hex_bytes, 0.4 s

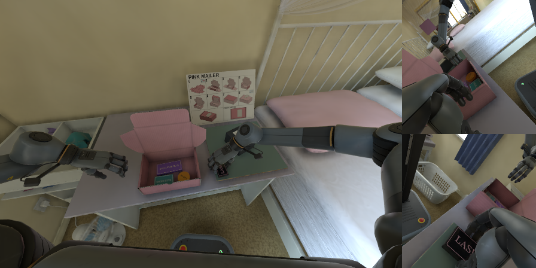R 96 577 306, 0 100 1, -95 0 -33, 46, tips 17 18 123, 26 79 125, 6 81 125, -15 76 121. L -336 483 228, 10 99 2, -98 11 -16, 57, tips 17 -10 124, 27 -83 125, 6 -84 125, -16 -83 121. Base. Head 3 48. Camera 1362, 0 74 67, 100 0 0

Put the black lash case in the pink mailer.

8077F97B6800800800B408008008008008008008007F2803800800800800800800800800800660800800800800800800800800800800800800800800800800800
